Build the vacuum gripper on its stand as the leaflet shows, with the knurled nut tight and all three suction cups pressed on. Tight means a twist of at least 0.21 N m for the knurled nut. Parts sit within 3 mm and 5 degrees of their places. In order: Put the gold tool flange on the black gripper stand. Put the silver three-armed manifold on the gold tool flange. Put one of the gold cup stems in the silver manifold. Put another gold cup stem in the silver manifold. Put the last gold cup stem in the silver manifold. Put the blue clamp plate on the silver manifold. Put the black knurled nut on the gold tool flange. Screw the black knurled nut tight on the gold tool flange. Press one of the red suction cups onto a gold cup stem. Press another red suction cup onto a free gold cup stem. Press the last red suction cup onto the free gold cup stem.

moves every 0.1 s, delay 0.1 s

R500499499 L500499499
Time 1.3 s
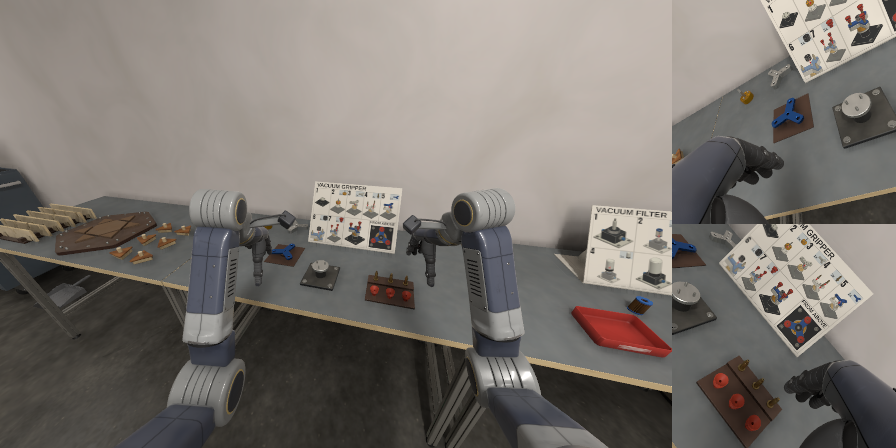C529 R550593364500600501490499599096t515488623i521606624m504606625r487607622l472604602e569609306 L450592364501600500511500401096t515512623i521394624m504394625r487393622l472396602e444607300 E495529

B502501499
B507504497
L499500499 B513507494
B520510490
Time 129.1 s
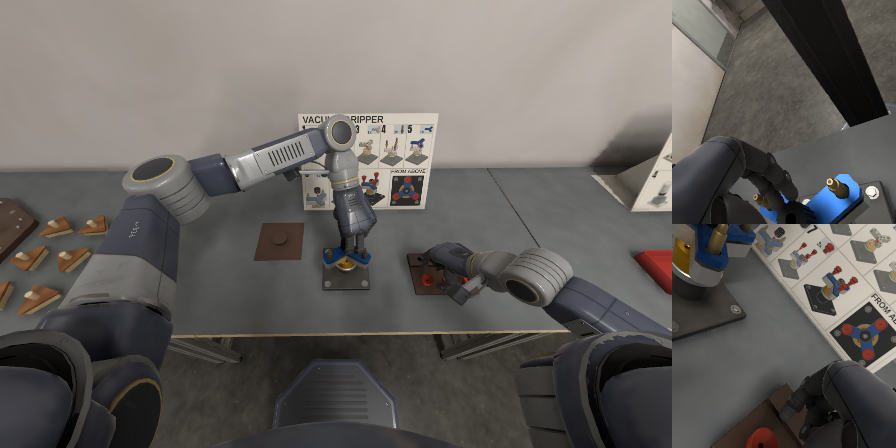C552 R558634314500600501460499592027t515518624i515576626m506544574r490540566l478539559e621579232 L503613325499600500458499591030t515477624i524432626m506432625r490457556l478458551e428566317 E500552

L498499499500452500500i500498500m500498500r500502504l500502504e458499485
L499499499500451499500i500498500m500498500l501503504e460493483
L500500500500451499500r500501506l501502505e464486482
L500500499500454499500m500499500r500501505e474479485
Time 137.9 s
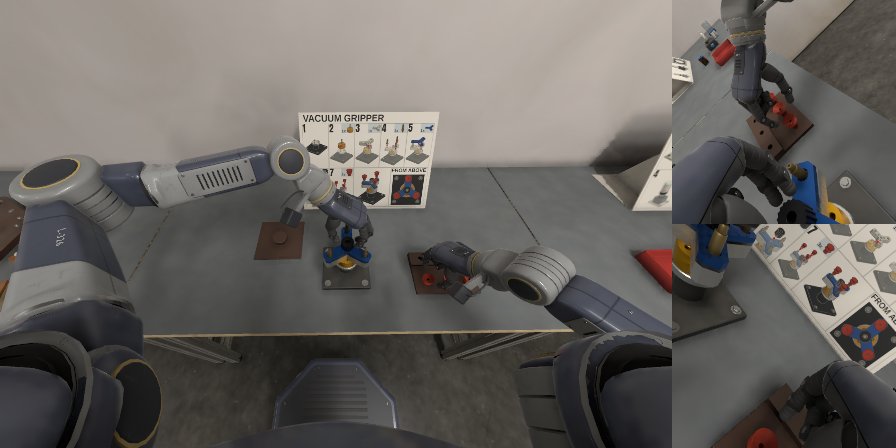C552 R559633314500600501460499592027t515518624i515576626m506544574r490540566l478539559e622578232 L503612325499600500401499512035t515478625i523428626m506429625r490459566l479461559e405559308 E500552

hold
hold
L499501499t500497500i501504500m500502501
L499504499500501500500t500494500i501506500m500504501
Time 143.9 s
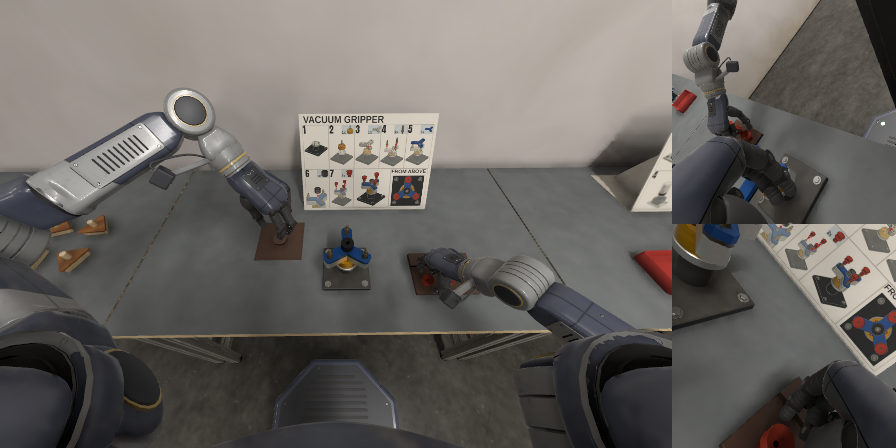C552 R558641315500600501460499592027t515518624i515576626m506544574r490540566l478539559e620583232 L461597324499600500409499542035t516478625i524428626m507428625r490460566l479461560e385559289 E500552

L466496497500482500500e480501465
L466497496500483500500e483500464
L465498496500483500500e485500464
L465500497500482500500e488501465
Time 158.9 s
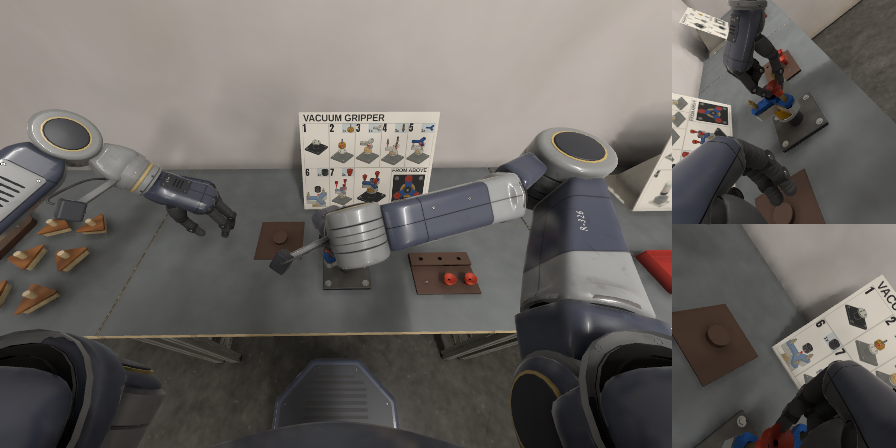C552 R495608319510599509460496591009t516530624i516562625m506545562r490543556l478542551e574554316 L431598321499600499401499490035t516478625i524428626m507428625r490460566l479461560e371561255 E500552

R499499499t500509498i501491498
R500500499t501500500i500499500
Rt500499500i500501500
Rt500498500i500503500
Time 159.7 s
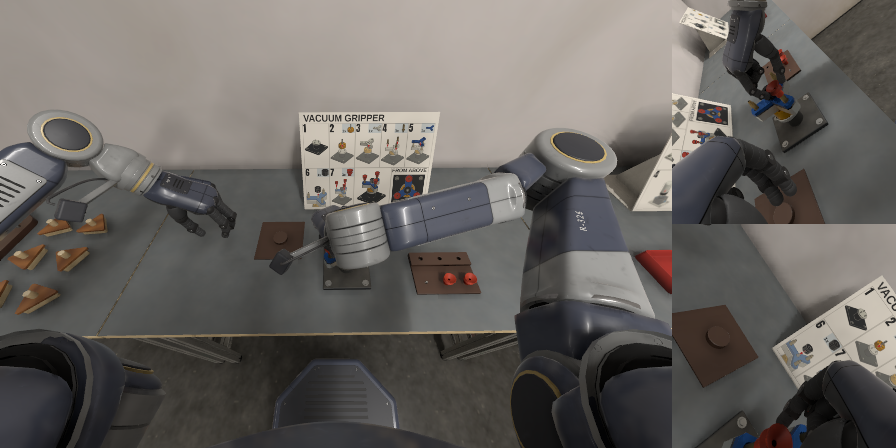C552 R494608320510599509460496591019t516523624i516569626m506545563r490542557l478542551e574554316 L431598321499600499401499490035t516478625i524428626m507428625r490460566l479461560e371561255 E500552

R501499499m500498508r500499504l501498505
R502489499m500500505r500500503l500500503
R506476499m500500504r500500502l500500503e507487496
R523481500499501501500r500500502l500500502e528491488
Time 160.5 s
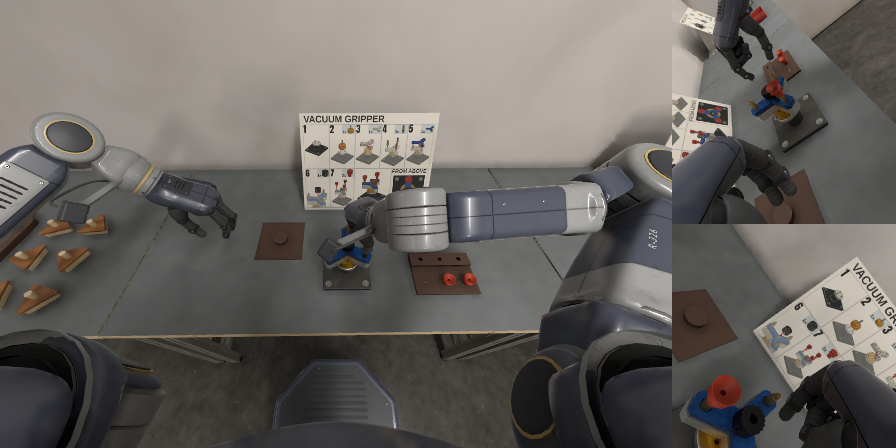C552 R513604321508599507460497592027t515518624i516576626m506544574r490540564l478540558e594553306 L431598321500600499401499490035t516478625i524428626m507428625r490460566l479461560e371561255 E500552

R551517498498500502500e553519436
R552519496l500499501e545519427
R552520496499501501500e535517422
R552521495499501502500e524513419
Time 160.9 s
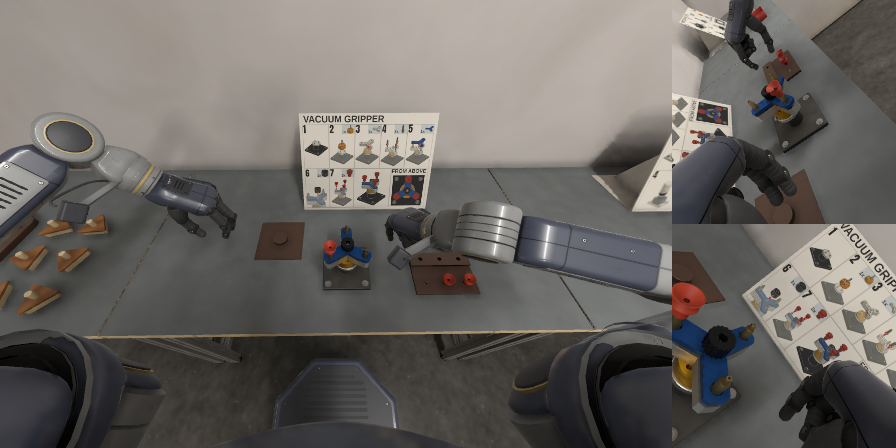C552 R536612320505600505461497592027t515518624i516576626m506544574r490540566l479539559e618562278 L431599321500600499401500490035t516478625i524428626m507428625r490460566l479461560e371562255 E500552

R551521493499501502500e514507421
R550521491498501502500
R548521491
R543523491499500501500
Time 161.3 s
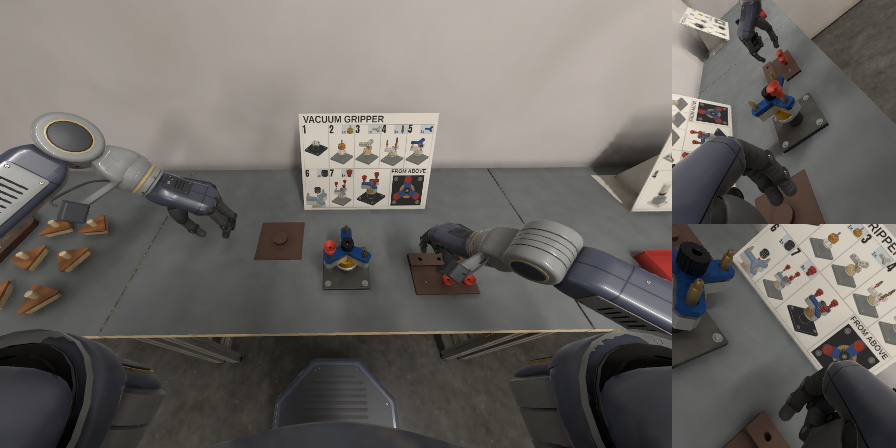C552 R557622318502600502462499592027t515518624i516576626m506544574r490540566l478539560e625566244 L431599322499600499401499490035t516478625i524428626m507428625r490460566l479461560e371562256 E500552

R538522492499500501500
R528520494499500501500
R516516496
R507509498
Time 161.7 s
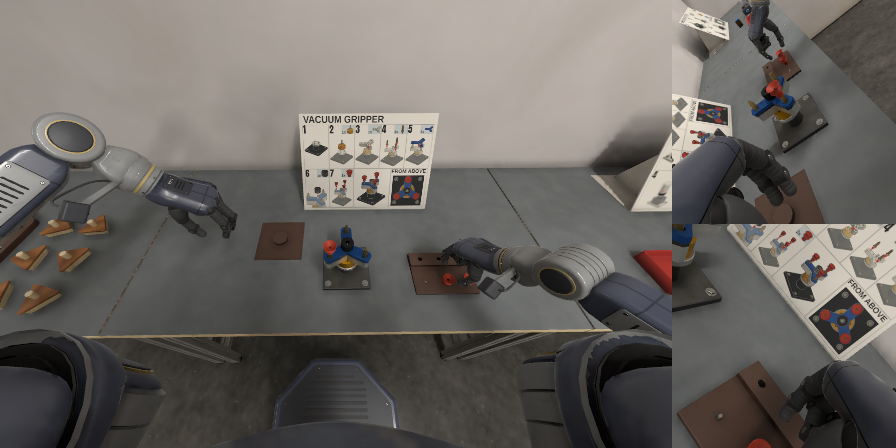C552 R572632315500600501462499592027t515518624i516576626m506544574r490540566l478539560e623566226 L431599322499600499401499490035t516478625i524428626m507428625r490460566l479461560e371562256 E500552

R503503499
hold
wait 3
R499499499
R498499499
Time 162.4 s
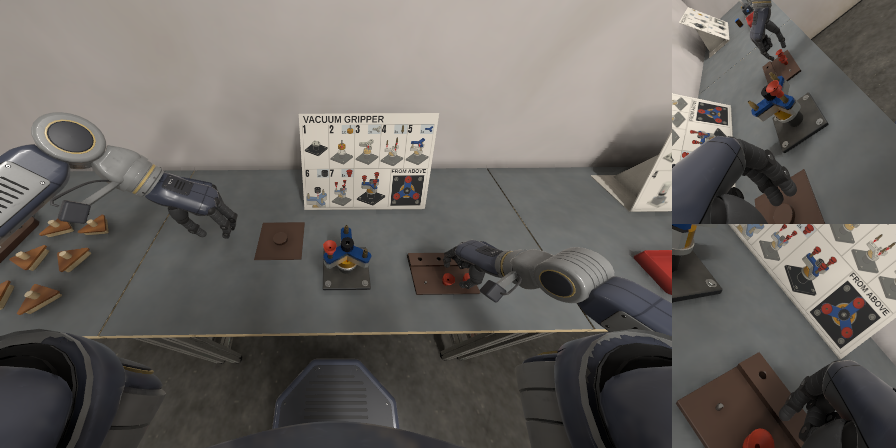C552 R573633315500600501462499592027t515518624i516576626m506544574r490540566l478539560e622567225 L431599322499600499401499490035t516478625i524428626m507428625r490460566l479461560e371562256 E500552

hold
hold
R500506499
R500512500e500505504
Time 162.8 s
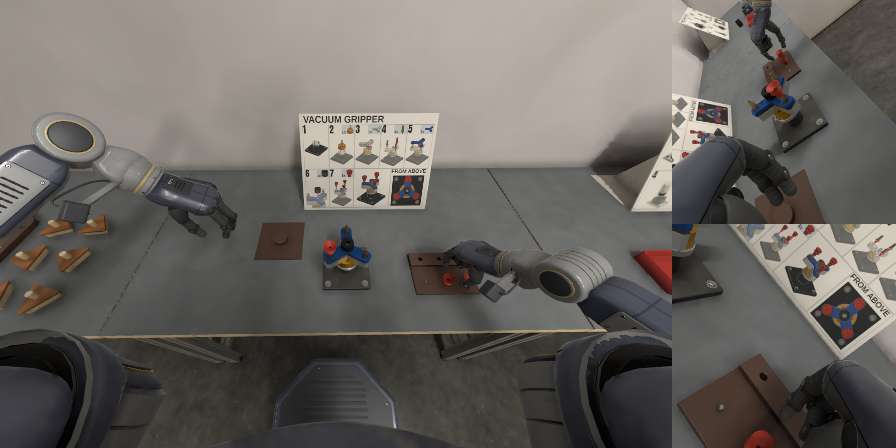C552 R572633315500600501462499592027t515518624i516576626m506544574r490540566l478539560e622567225 L431599322499600499401499490035t516478625i524428626m507428625r490460566l479461560e371562256 E500552

R499514500
R499514499499500501500
R500512499e501505503
R500509499e502499504
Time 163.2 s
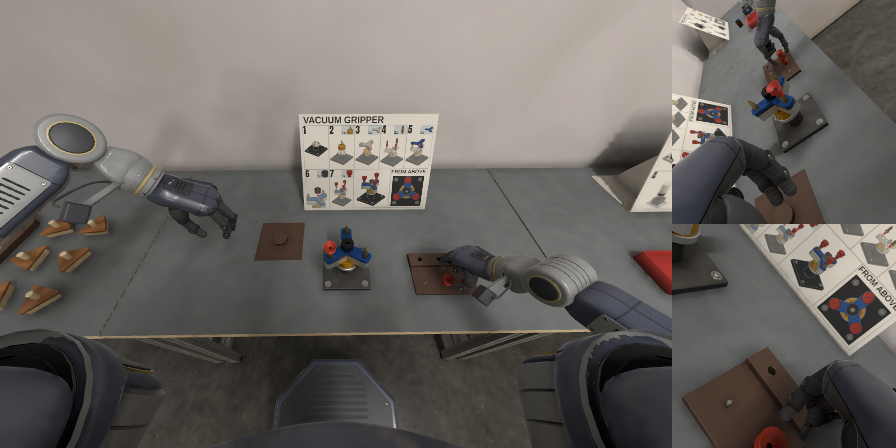C552 R572639315500600500462500592027t515518624i516576626m506544574r490540566l478539560e622571226 L431599322499600499401499490035t516478625i524428626m507428625r490460566l479461560e371562256 E500552

Re501498502
R500501499
hold
hold
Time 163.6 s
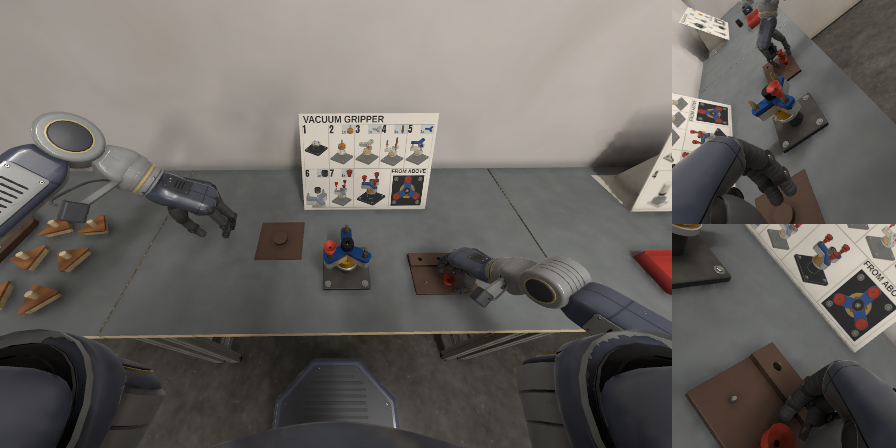C552 R572641315500600500462500592027t515518624i516576626m506544574r490540566l478539560e622570227 L431599322499600499401499490035t516478625i524428626m507428625r490460566l479461560e371562256 E500552

Rt500504500i500496500
R501499499t500505500i500495500
Rt500505500i500495500
Rt500504500i500495500
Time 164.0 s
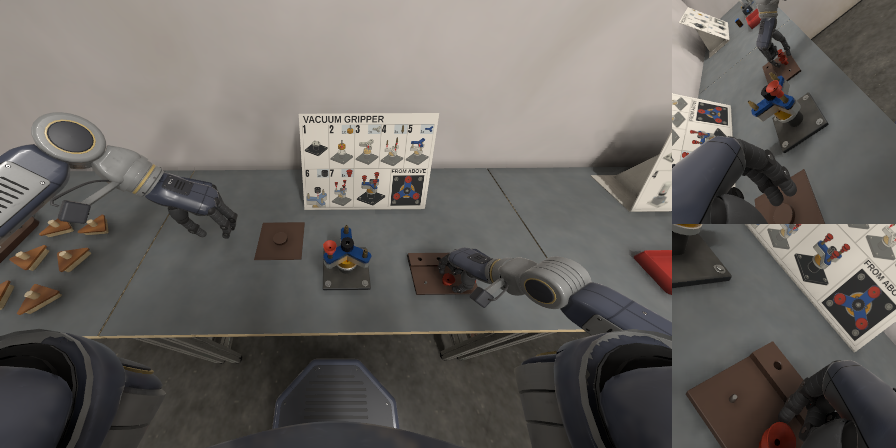C552 R572641315500600500462500592022t515521624i516572626m506544574r490540566l478539560e622570227 L431599322499600499401499490035t516478625i524428626m507428625r490460566l479461560e371562256 E500552

Rt500504500i500495500
Rt499504500i499494500
Rt500504500i500494500
Rt500504500i500494500
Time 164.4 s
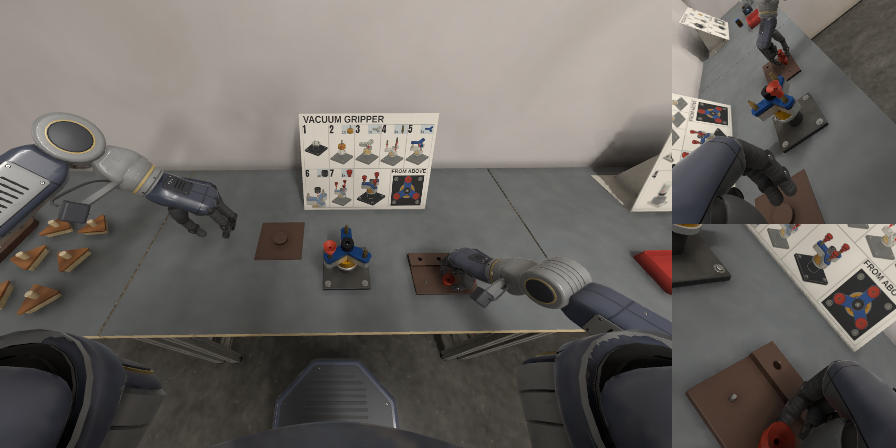C552 R572641315500600500462500592014t515526624i515566626m506544574r490540566l478539560e622570227 L431599322499600499401499490035t516478625i524428626m507428625r490460566l479461560e371562256 E500552

Rt500505500
Rt500501500i500497499
Rt500507498i501491497m500500499r500500499l501500499
Rt501514496i502484495m500500497r500500497l501500497
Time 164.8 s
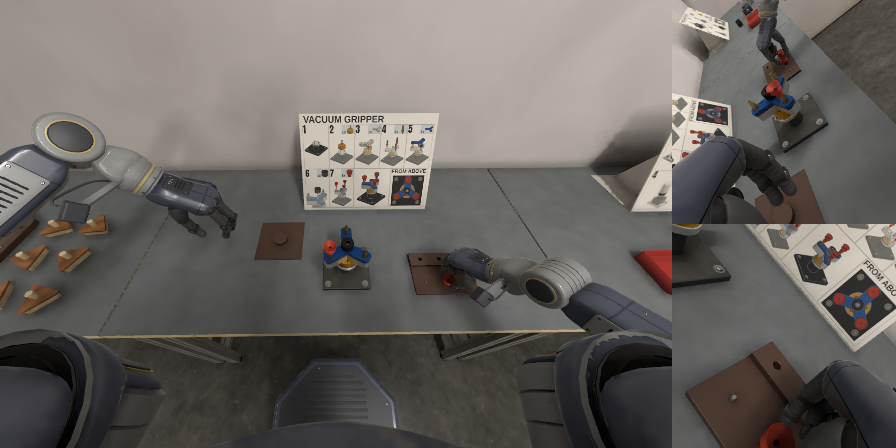C552 R572641315500600500462500592012t515527625i515564626m506544574r490540566l478539560e622570227 L431599322499600499401499490035t516478625i524428626m507428625r490460566l479461560e371562256 E500552

Rt502519494i503480493
R500499498m500500497r500500497
R500497498i503481493m500500497r500500497l501501497
R500495498m500500497
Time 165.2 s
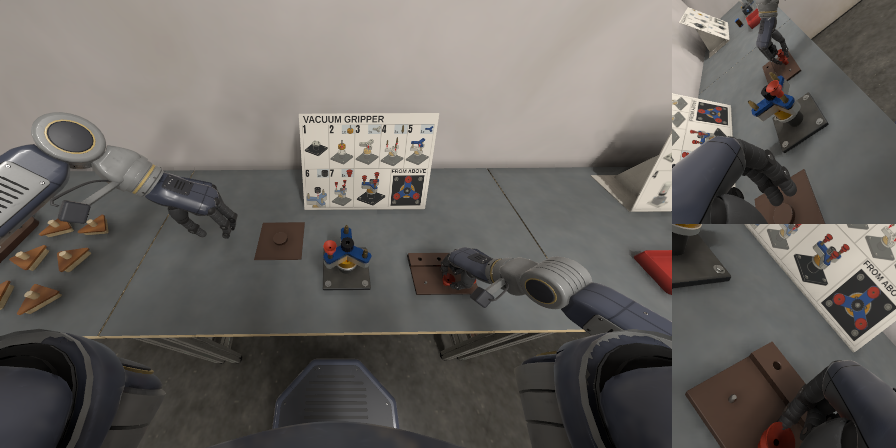C552 R572641315500600500462500592008t515530624i515563625m507544571r490540563l479539557e622570227 L431599322499600499401499490035t516478625i524428626m507428625r490460566l479461560e371562256 E500552

R500493498m500500497r500500497
R500492498m500500497r500500497l500500498
R500493499
R500494500t501517495m500500497r500501497l500500498
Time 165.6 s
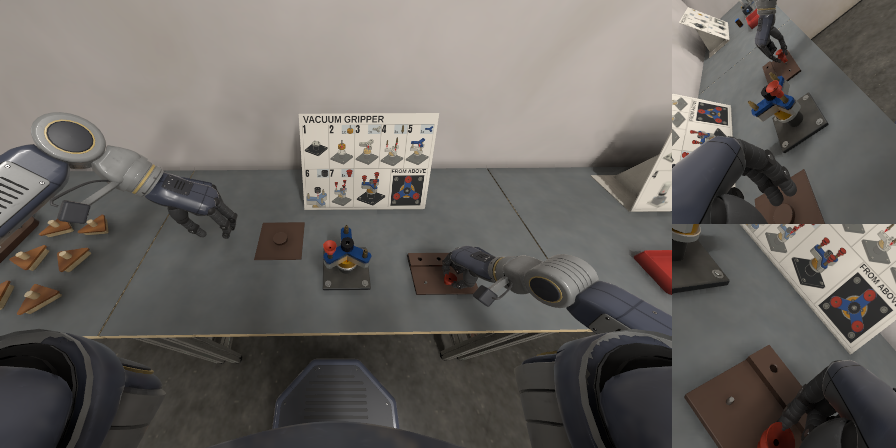C552 R572638315500600500462500592008t515530624i515562625m507544567r490540559l479540553e622568226 L431599322499600499401499490035t516478625i524428626m507428625r490460566l479461560e371562256 E500552

R500495500
Rm500500497l500501499
hold
R501499499m500501498r499501499l500501499
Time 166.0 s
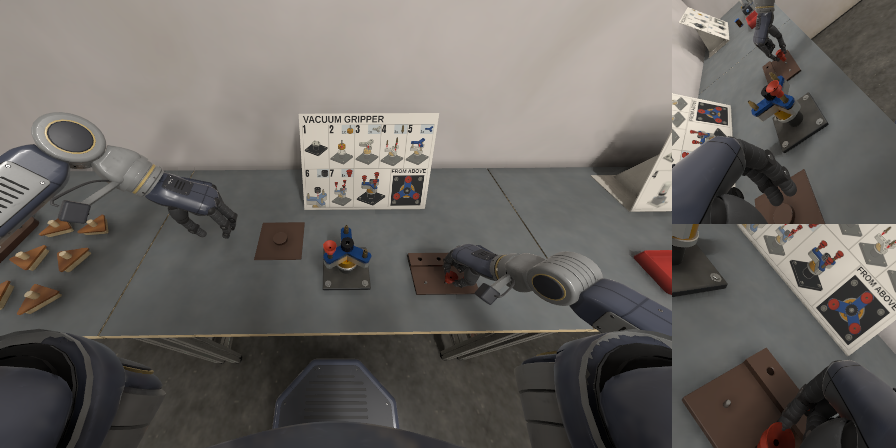C552 R572637315500600500462500592008t515530624i515562625m507544564r490541557l479540552e623567226 L431599322499600499401499490035t516478625i524428626m507428625r490460566l479461560e371562256 E500552

hold
hold
R493490501r500502499l500501499
R485479504
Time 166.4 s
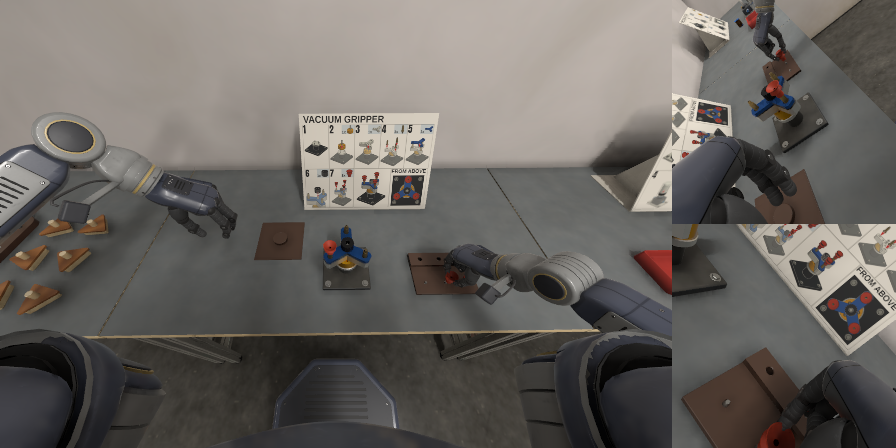C552 R572637315500600500462500592009t515530624i515562625m507545563r490541556l478541551e623567226 L431599322499600499401499490035t516478625i524428626m507428625r490460566l479461560e371562256 E500552

R475473507e506493525
R466471510e507493538
R462472513
R461473515
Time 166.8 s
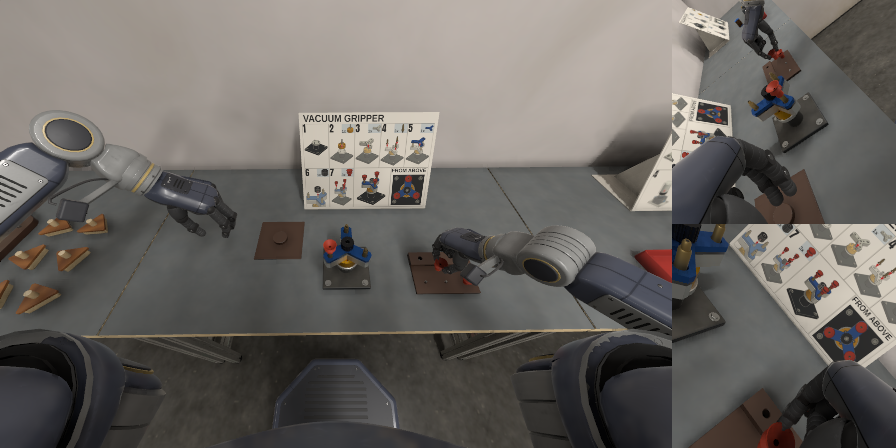C552 R560624319500600500462500592009t515530624i515562625m507545563r490543556l478542551e625564237 L431598322499600499401499490035t516478625i524428626m507428625r490460566l479461560e371562256 E500552

R460475515
R459477514
R458479513e486488563
R457479513e480485561
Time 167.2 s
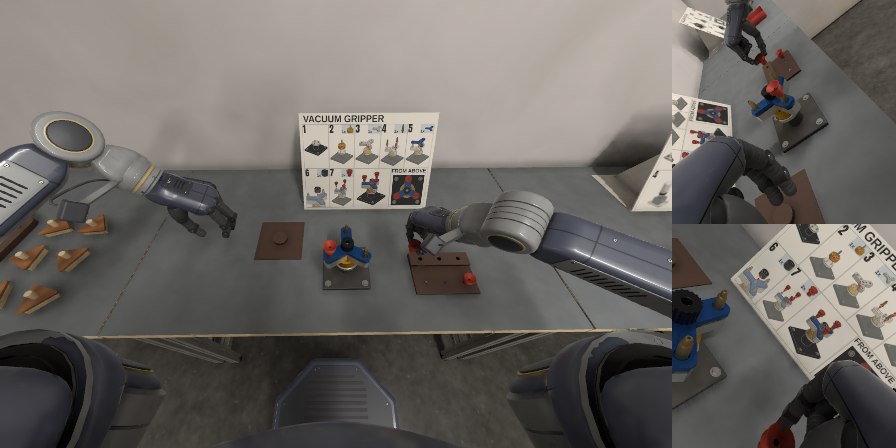C552 R540613326500600500462500592009t515530624i515562625m507545563r490543556l478542551e622561269 L431599321499600499401499490035t516478625i524428626m507428625r490460566l479461560e371562256 E500552

R457481514e473486559
R457483514501500500500e469488554
R457484515e466488549
R458486514e462489544
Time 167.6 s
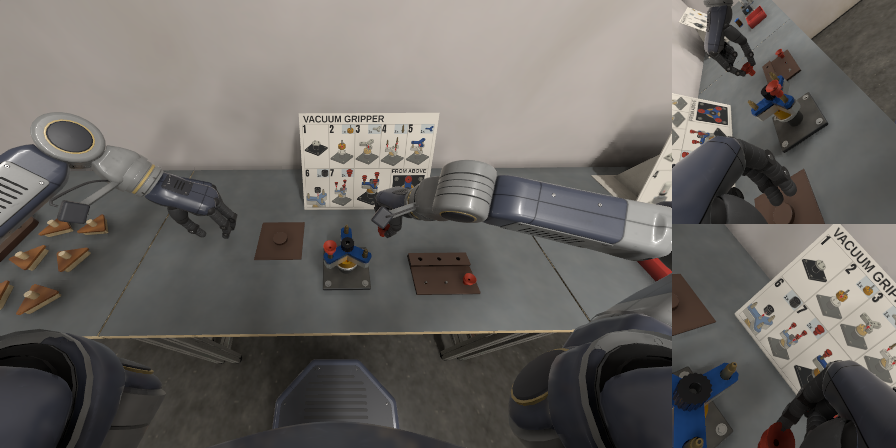C552 R521605333500600501462499592009t515530624i515562625m507545563r490543556l478542551e608554293 L431598321499600499401499490035t516478625i524428626m507428625r490460566l479461560e371562255 E500552

R462491513e466493536
R469497511e470497527
R479505507
R487509504
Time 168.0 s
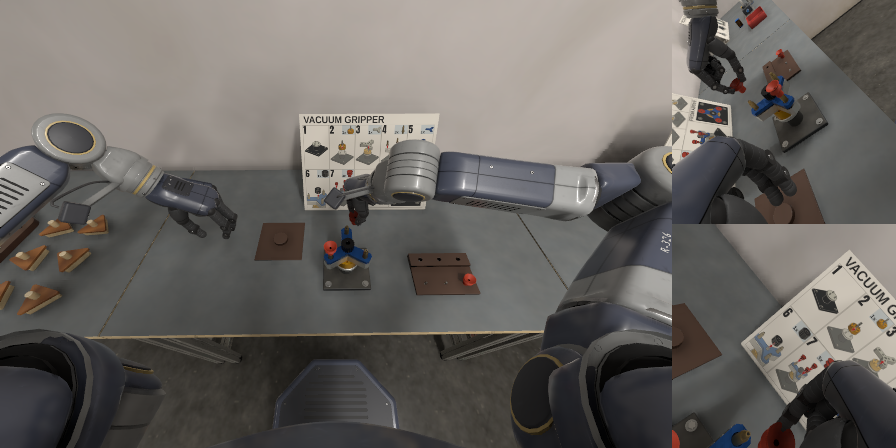C552 R507604338500600500462500592009t515530624i515562625m507545563r490543556l478542551e596553305 L431599321500600499401499490035t516478625i524428626m507428625r490460566l479461560e371562255 E500552

R494506501
hold
hold
hold
R501500499
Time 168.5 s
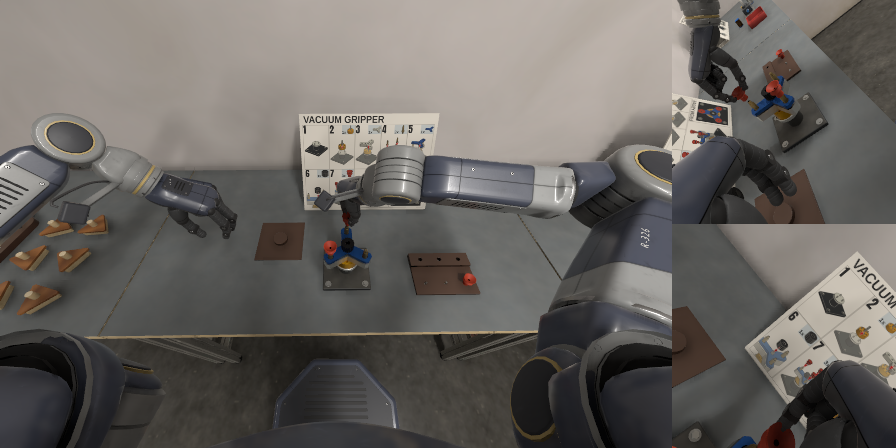C552 R505606338500600501462499592009t515530624i515562625m507545563r490543556l478542551e594554306 L431599321499600499401499490035t516478625i524428626m507428625r490460566l479461560e371562255 E500552

hold
R502500499
R502500499
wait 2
R499500497501501501500
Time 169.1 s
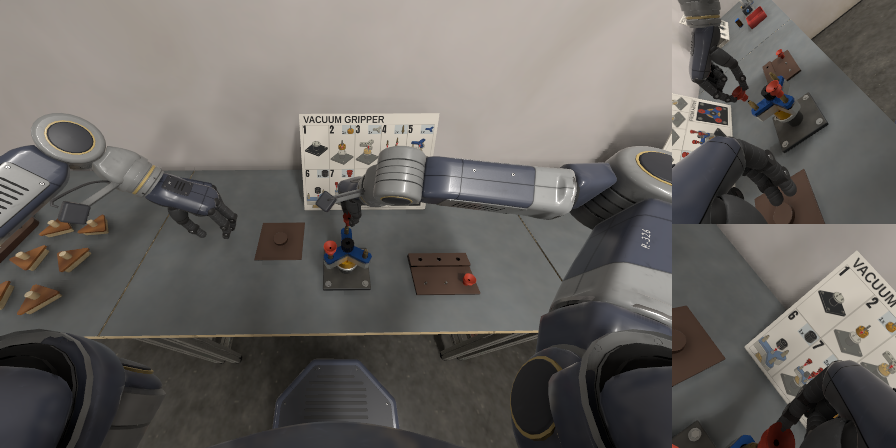C552 R505606338500600501462499592009t515530624i515562625m507545563r490543556l478542551e594554306 L431599321499600499401499490035t516478625i524428626m507428625r490460566l479461560e371562255 E500552

R498501495502501502500
R499501496502500501500
R500500498
hold
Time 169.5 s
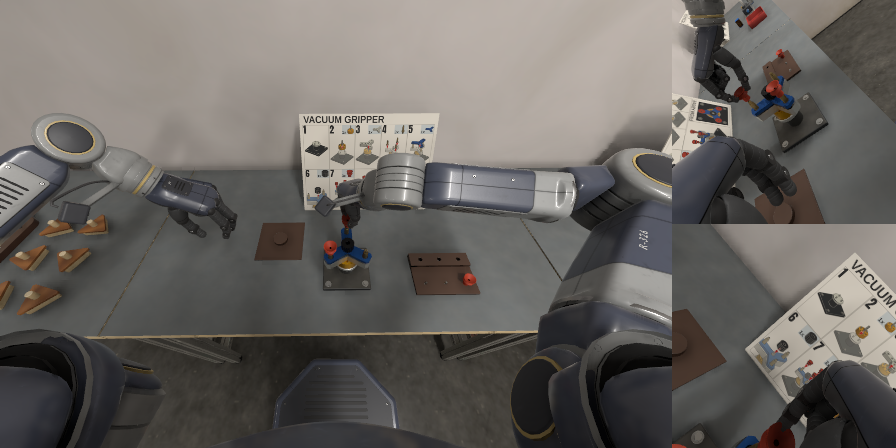C552 R504607337498600503463497593009t515530624i515562625m507545563r490543556l478542551e594555306 L431599321499600499401499490035t516478625i524428626m507428625r490460566l479461560e371562255 E500552

hold
R501499499501500500500
R501500499
R501502499
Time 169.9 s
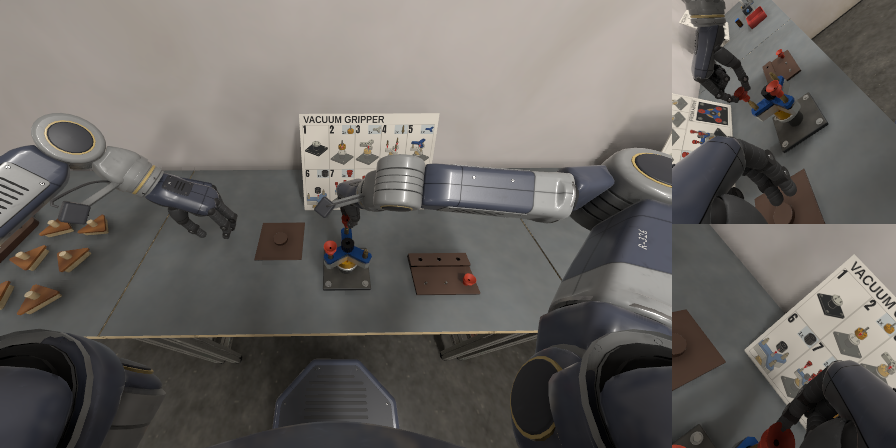C552 R504607337499600504462496593009t515530624i515562625m507545563r490543556l478542551e594555306 L431599321499600499401499490035t516478625i524428626m507428625r490460566l479461560e371562255 E500552

R500504499
R500505499
R501506499
R501506499
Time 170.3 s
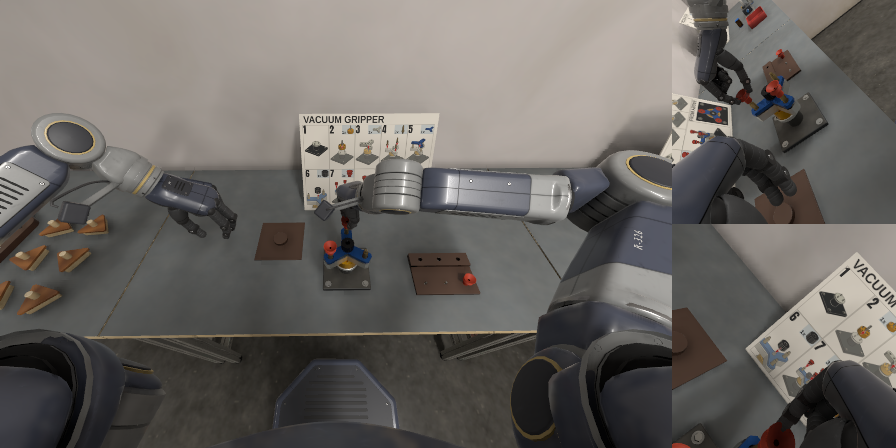C552 R504609338499600504462496593009t515530624i515562625m507545563r490543556l478542551e594556306 L431599321499600499401499490035t516478625i524428626m507428625r490460566l479461560e371562255 E500552

R501506498
hold
hold
R501499498
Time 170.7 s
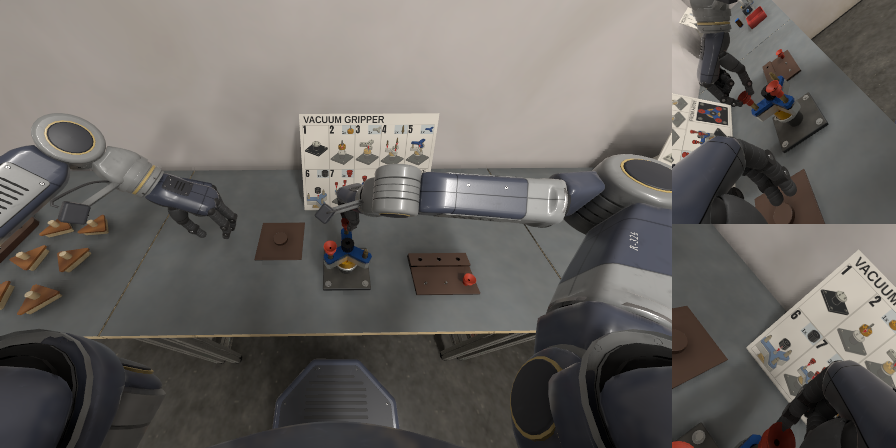C552 R504610338498600504463496593009t515530624i515562625m507545563r490543556l478542551e594557306 L431599321499600499401499490035t516478625i524428626m507428625r490460566l479461560e371562255 E500552

R501497498e500495500
R501495498
R500493498
hold
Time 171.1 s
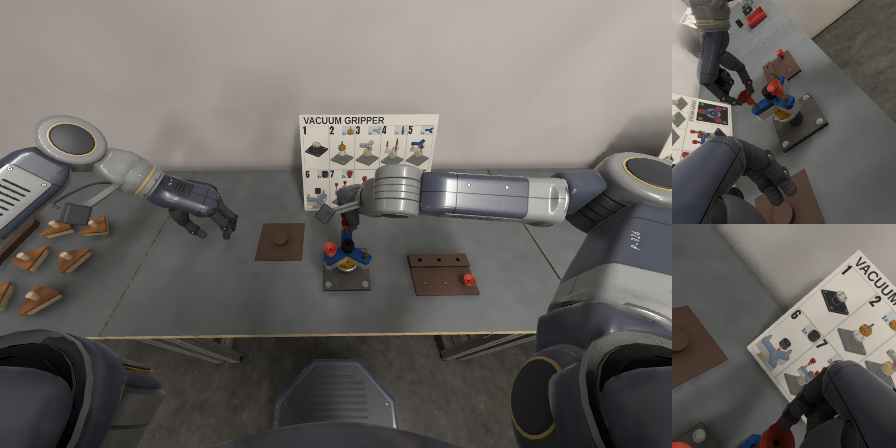C552 R504610337499600503462496593009t515529624i515562625m507545563r490543556l478542551e594557306 L431600321500600499401499490035t516478625i524428626m507428625r490460566l479461560e371562255 E500552

L501499499
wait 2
R501498500t500510498i501491498
R502499500t500501500i500500501
Rt500499500i500501500
R501499499t500498499i500502499
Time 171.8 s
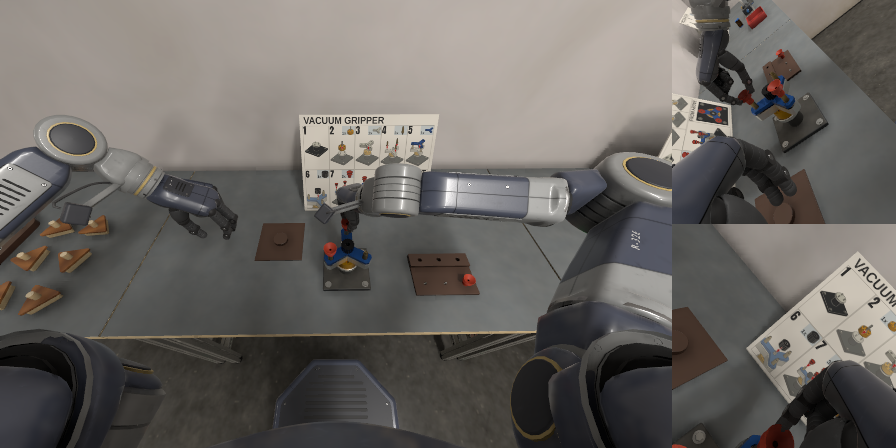C552 R504610337498600504462496593011t515527625i515562626m507545563r490543556l478542551e594557306 L431600321499600499401499490035t516478625i524428626m507428625r490460566l479461560e371562255 E500552

Rt500497499i500503499
Rt500493500i500509500m500500502r500499502l500499501
Rt500491500i500512500m500499507r500497503l501498505
R501498498t500494500i500512499m500499508r500498506l500498504
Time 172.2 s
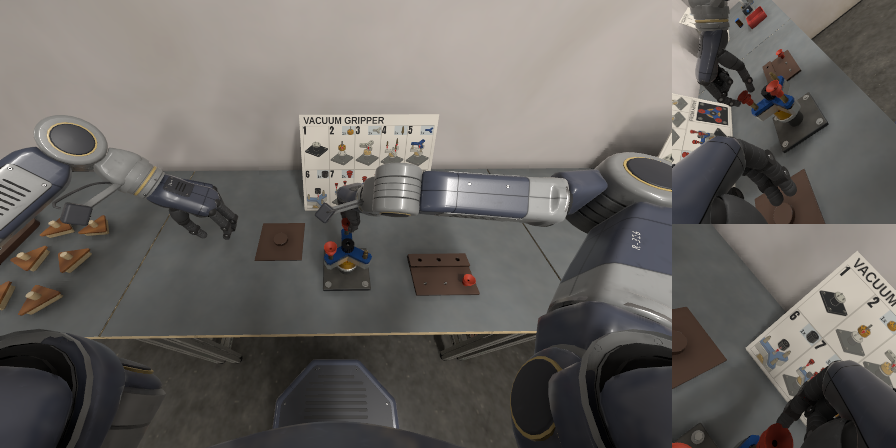C552 R504610337498600504463496593020t515522624i515569625m507545564r490542557l478541551e594557306 L431600321499600499401499490035t516478625i524428626m507428625r490460566l479461560e371562255 E500552

R503490498t500497500i500505500m499499508r500499504l501498506
R508483497m499500505r500500503
R524492493i500498500r500500502l501500504
R540506490i500498500m500500502r500500502l500500502e537504467
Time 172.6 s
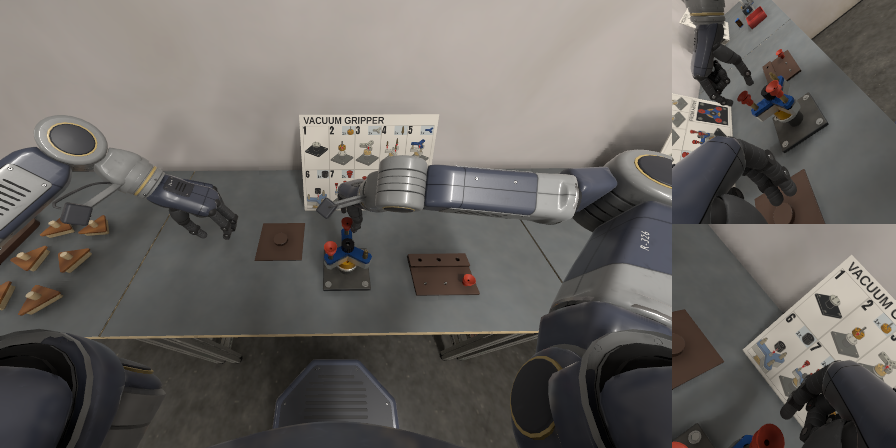C552 R506606337499600504463496593028t515518624i515577625m506544572r490540561l478539557e596555305 L431600321500600499401499490035t516478625i524428626m507428625r490460566l479461560e371562255 E500552

R547512487500499500500i500499500r500500502l500500502e540507458
R548512485r500500502e537508453
R547513485499500500500r500500502e536509447
R548514485r500500502e530509442
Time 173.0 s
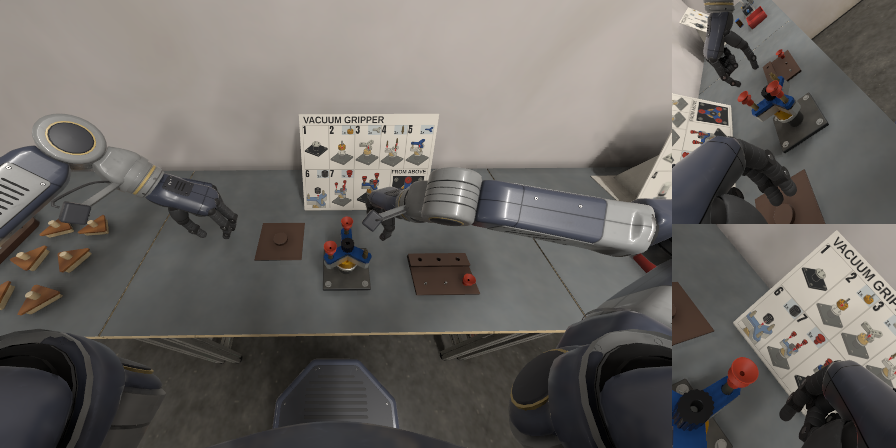C552 R524610332499600504462496592027t515517624i515576625m506543574r490540564l478539559e612558288 L431600321500600499401499490035t516478625i524428626m507428625r490460566l479461560e371562255 E500552

R547514485499500499500e525507439
R547513485e518504438
R547514485e512502437
R546514486499500500500
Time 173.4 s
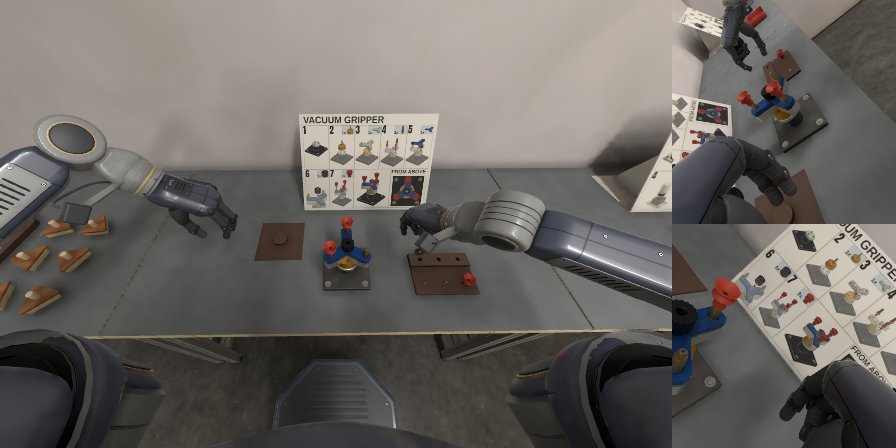C552 R545616326499600503462497592027t515517624i515576625m506543574r490540566l478539560e624560261 L431599321500600499401499490035t516478625i524428626m507428625r490460566l479461560e371562256 E500552

R546515486
R546515486
R545516485
R544517486499500499500e492499462
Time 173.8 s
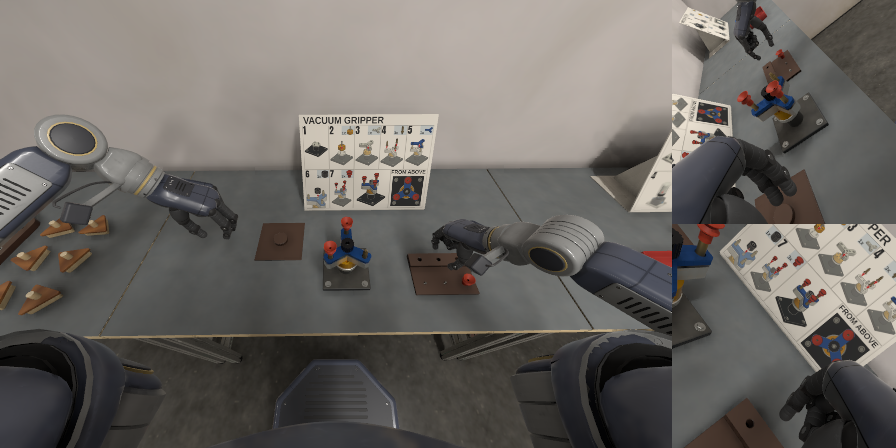C552 R565623321499600502462498592027t515517624i515576625m506543574r490540566l478539560e625561235 L431600322499600499401499490035t516478625i524428626m507428625r490460566l479461560e371562256 E500552

R538517488e493500473
R531517490e493505480
R521515493e496505489
R513513496500499499500e499498497
